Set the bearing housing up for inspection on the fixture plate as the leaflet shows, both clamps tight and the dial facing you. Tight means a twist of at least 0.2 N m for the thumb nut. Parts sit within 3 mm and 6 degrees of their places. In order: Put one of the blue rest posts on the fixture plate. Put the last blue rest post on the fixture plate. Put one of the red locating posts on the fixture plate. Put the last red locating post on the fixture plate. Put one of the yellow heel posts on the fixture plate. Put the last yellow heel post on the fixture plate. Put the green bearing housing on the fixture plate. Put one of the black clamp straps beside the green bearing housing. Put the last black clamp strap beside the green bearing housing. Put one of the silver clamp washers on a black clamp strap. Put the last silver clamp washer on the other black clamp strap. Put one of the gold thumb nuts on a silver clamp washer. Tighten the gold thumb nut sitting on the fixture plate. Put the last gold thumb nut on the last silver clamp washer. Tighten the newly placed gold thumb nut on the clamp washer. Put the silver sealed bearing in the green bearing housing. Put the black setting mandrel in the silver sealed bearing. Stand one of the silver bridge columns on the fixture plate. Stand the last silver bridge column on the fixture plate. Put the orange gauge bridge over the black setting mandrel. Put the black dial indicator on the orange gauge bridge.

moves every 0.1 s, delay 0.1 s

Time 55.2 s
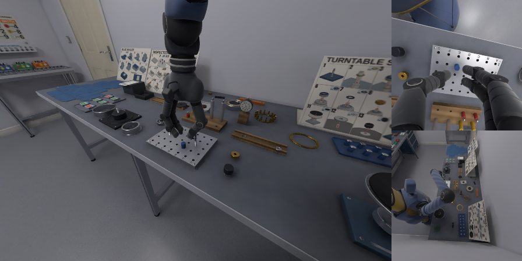C534 R490557336496600501410496544023t500476677i515522678m485522678e602450312 E497534

R507494531500504499500
R507498533500504498500
R507500533500504498500e493501505
R507500533500505498500
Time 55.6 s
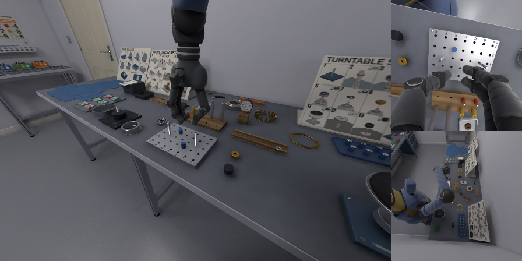C534 R494553349497600500412497548022t500477677i515522678m485522678e602450312 E497534

R507498532501505498500
R507499532501504498500
R507500532500504498500e490501506
R507500532
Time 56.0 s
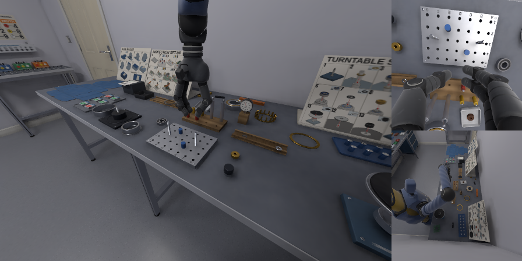C534 R498553363499600499416499554022t500477677i515522678m485522678e598450315 E497534

R507500532501502499500
R507507529
R506515525
R504522516e499510513
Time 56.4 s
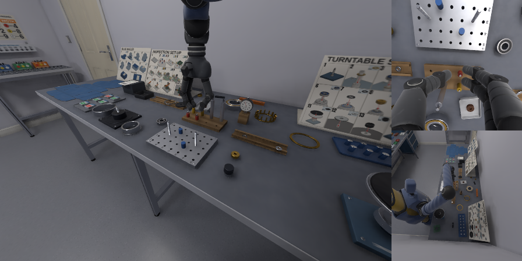C534 R501554377500600499417501556022t500477677i515522678m485522678e595451318 E497534

R501524506
R499522499
R498519499
R499513499
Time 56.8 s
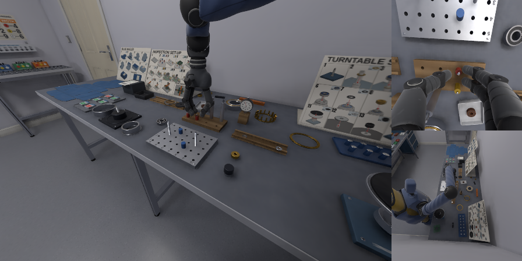C534 R502563381500600499417501556022t500477677i515522678m485522678e595456323 E497534

R499509499
hold
R499500499
hold
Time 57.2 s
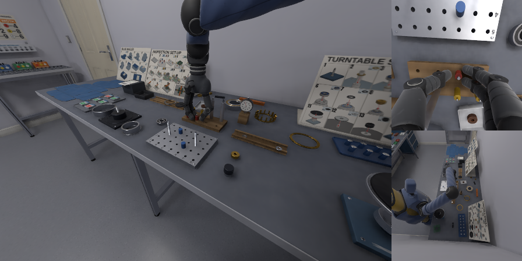C534 R502569381500600499417501556022t500477677i515522678m485522678e595458325 E497534

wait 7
R498499499t500504500i500496500m500496500
R498499499501499500500t500505500i500495500
Rt500505500i500495500m500496500
Rt500505500i500495500m500496500
Rt500505500i500495500m500496500
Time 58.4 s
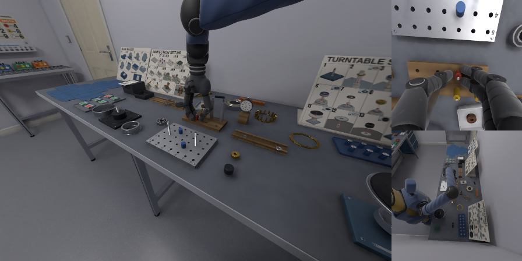C534 R502569381500600500417500556016t500480677i515518678m485519678e595458325 E497534

Rt500505500i500495500m500496500
Rt500505500i500495500m500496500
Rt500503500i500495500m500496500
Rt500500499i500499500m500499500
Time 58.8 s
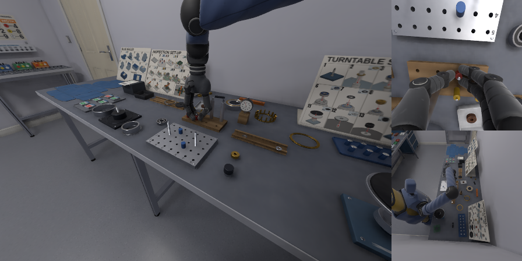C534 R502569381500600500417500556005t500486677i515513678m485514678e595458325 E497534

R499499499t500504498i500498499m500498499
Rt500507497i500496498m500497498
R499498498t500508497i500495498m500496498
hold
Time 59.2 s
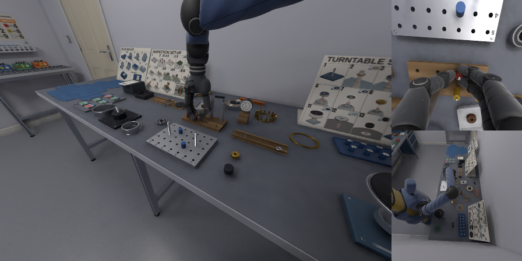C534 R502569381500600500417500556003t500487676i515511678m485513678e596458325 E497534

Rm500495498
hold
hold
R499494500e500498498
R498489500
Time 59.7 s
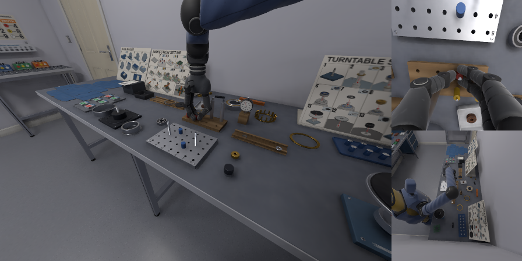C534 R502568381500600500417500556001t500488676i515510678m485514678e596458325 E497534

R498482500
R498477499
R499472497e498489488
R499470493500500500500
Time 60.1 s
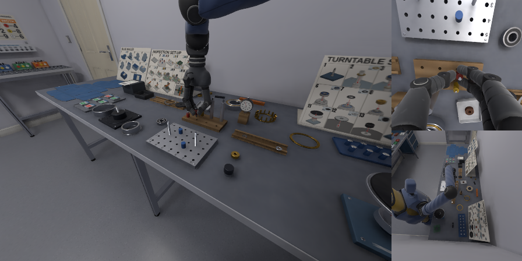C534 R502561381500600500417500556001t500488676i515510678m485514678e595455322 E497534

R498476483500499501500
R497485474501497502500e515495487
R497493469502496503500
R497496467502495504500
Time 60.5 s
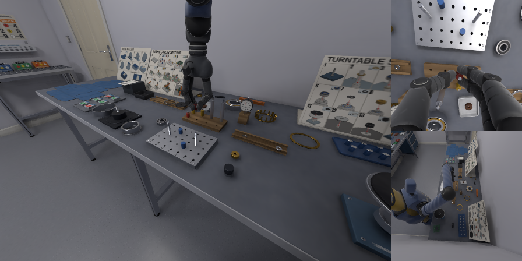C534 R501552373498600502415497553001t500488676i515510678m485514678e597451316 E497534

R498498467502494504500e527505491
R499499467501494504500
R499500466501494504500e527506491
R499501466501495505500
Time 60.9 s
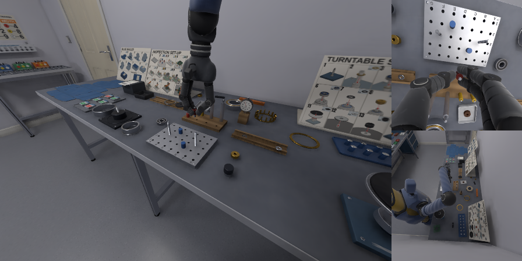C534 R500552360492600504412491546001t500488676i515510678m485514678e607452312 E497534

R498503466501496504500
R498506470500497503500e517507496
R497513479
R498520489
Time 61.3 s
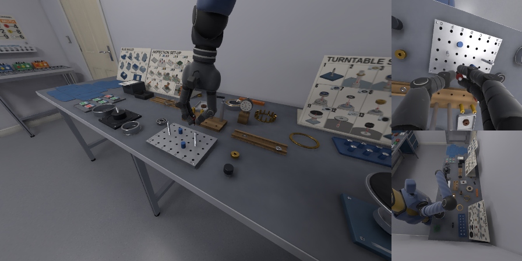C534 R499554347487599506410486541001t500488676i515510678m485514678e616454308 E497534

R498521496
R499517498
R499512498500499500500
R499508498
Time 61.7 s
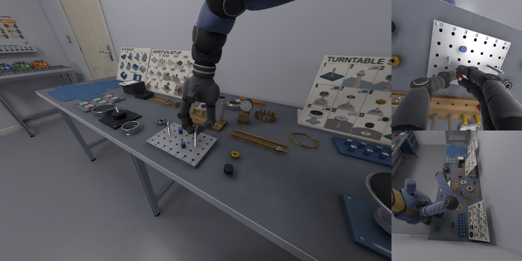C534 R499563345487599505410486541001t500488676i515510678m485514678e616457312 E497534

hold
hold
hold
hold
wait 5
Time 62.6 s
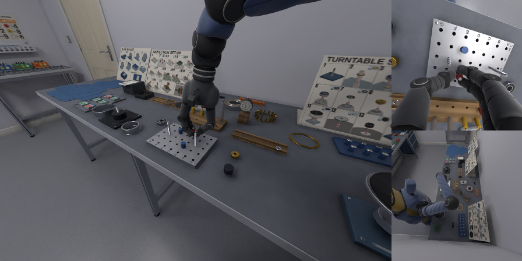C534 R499564345487599505410486540001t500488676i515510678m485514678e616458313 E497534

hold
Rt500505498m500494497
hold
R498499500e500499499
R498501501
R498502501499500499500
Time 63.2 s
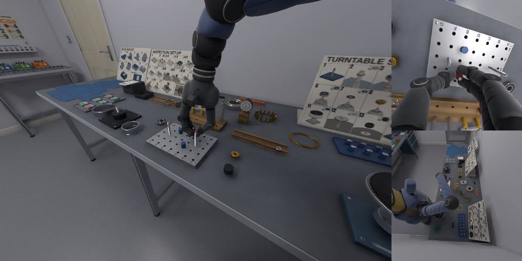C534 R499564345487599505410486540001t500488676i515510678m485513677e616458313 E497534

hold
R499500500
R499500499
R499500499
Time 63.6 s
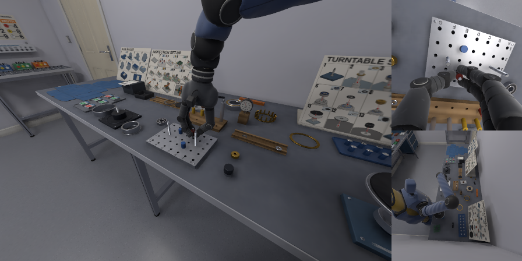C534 R498565346487599504410487540001t500488676i515510678m485513677e615458314 E497534

R499501499
R499501499
R499501499
R499501499
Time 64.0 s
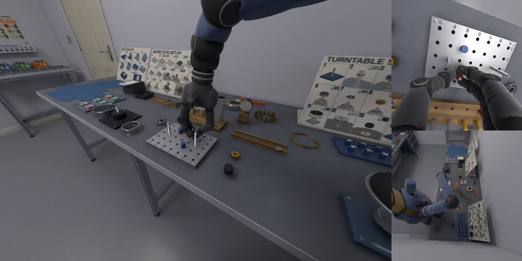C534 R498566346487599504409487540001t500488676i515510678m485513677e615458314 E497534

R499501499
R499502500
R498502500499500498500
R499499499500500499500
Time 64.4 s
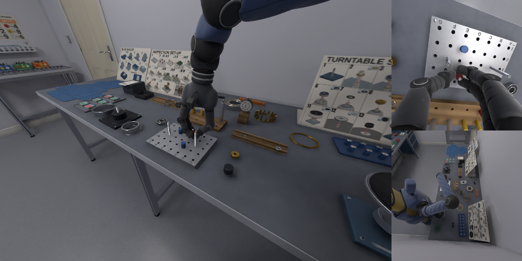C534 R498566346487599504410487540001t500488676i515509678m485513677e615458315 E497534

hold
R500499499500500500500t500506498m500496500
hold
R499499499
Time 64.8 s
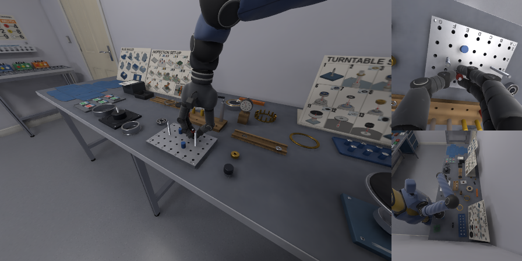C534 R498566346488599504409488540001t500488676i515509678m485513677e614458315 E497534

hold
R500499499500500499500
hold
R499499499500500499500
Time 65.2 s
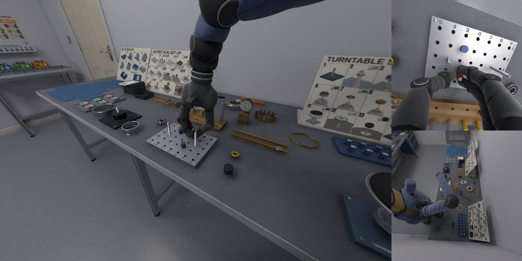C534 R498566346489599504409488540001t500488676i515509678m485514678e613458315 E497534

Rm500494498
hold
hold
hold
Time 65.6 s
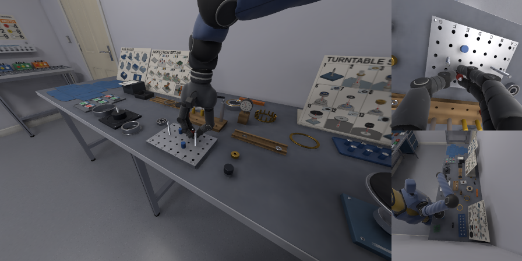C534 R498566346489599504409489541001t500488676i515509678m485513678e613457315 E497534

R500498499
R500498498501500498500
R500498497503500496500
R499498498503500496500
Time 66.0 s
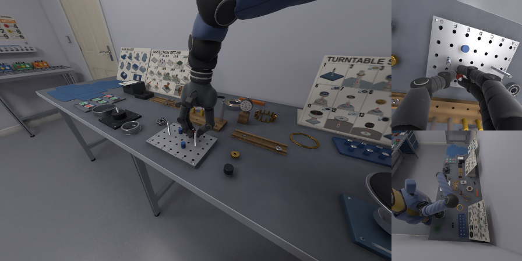C534 R499566346491599504409490540001t500488676i515509678m485513678e612457315 E497534

hold
hold
hold
R499499499
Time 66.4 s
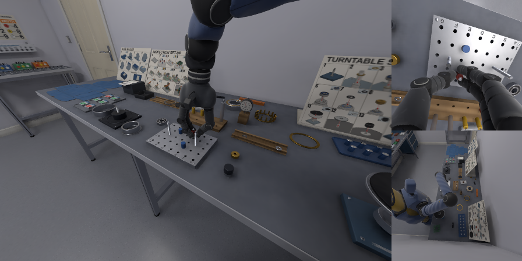C534 R499566346494600506409492540001t500488676i515509678m485513678e609455314 E497534

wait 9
R499499498
Rt500505498m500493497
R499500499
R499501499
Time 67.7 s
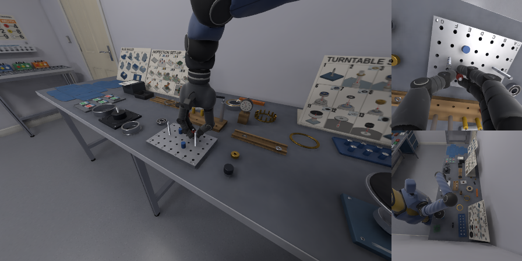C534 R499566345494600506409492540001t500488676i515509678m485513678e609455314 E497534

R499501499m500496498
R499500499
R499501499
R499501499
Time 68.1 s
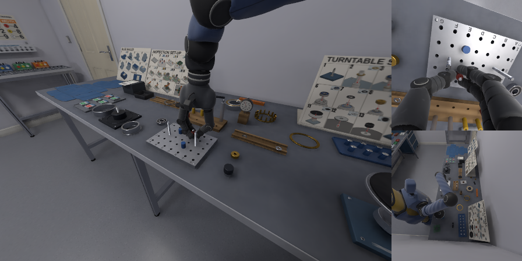C534 R499567345494600506409492540001t500488676i515509678m485513677e609455314 E497534

hold
R499500499
R499501499
R499501499
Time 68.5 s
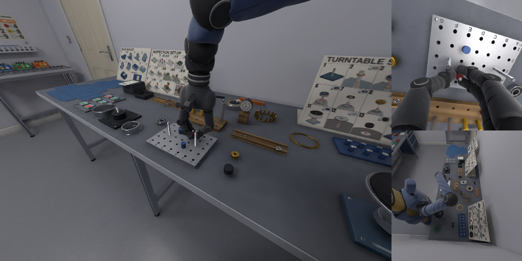C534 R499567345494600506409492540001t500488676i515509678m485513677e609455315 E497534

R499500499
R499500499
R499501499
hold
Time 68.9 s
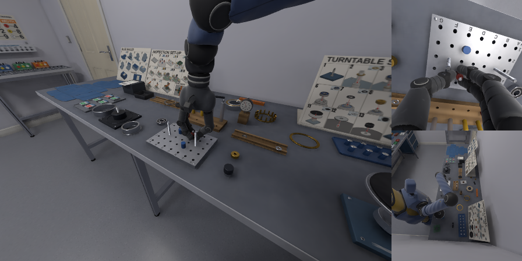C534 R499568345494600506409492540001t500488676i515509678m485513677e609455315 E497534

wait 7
Rt500503498i500498499m500497499
Rt500501500i500499500m500499500
Rt500499500i500501500m500501500
Rt500497500i500503500m500503500
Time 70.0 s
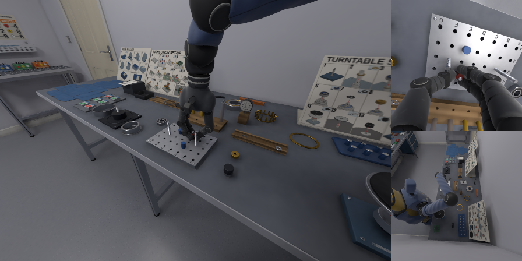C534 R499568345494600506409492540001t500488676i515509678m485514678e609456315 E497534

R500499499t500496500i500504500m500504500
Rt500493500i500509500m500507500
Rt500490500i500512500m500509500
Rt500490500i500509500m500507500
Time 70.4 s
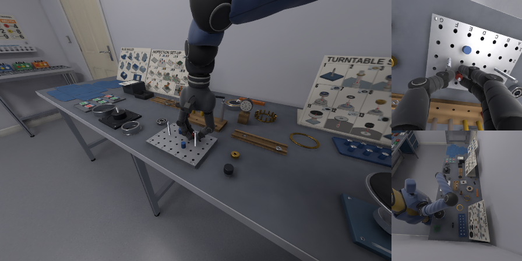C534 R499568345494600506409492540010t500484676i515514678m485518678e609456315 E497534

Ri500504500m500502500
Rm500498500
Rt500498501
R499499500t500499501
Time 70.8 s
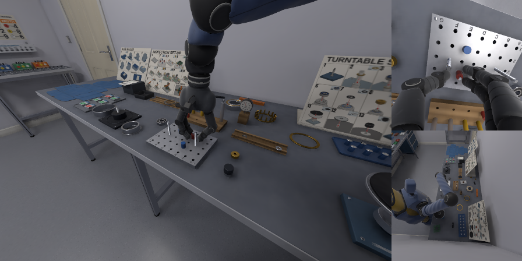C534 R499568345494600506409492540025t500475676i515522678m485523678e609456315 E497534

R499498500
Rt500500501
R499499499
Rt500502500
hold
R499497499t500502500
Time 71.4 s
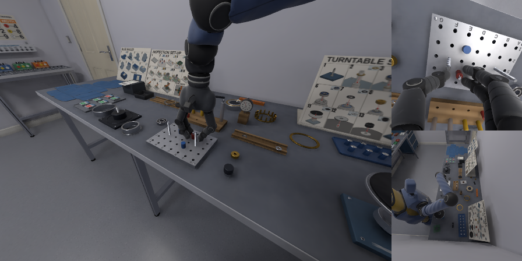C534 R499568346494600506409492540024t500475677i515522678m485522678e609456315 E497534

R499489499
R499481499e504494490
R500473499
R500471502
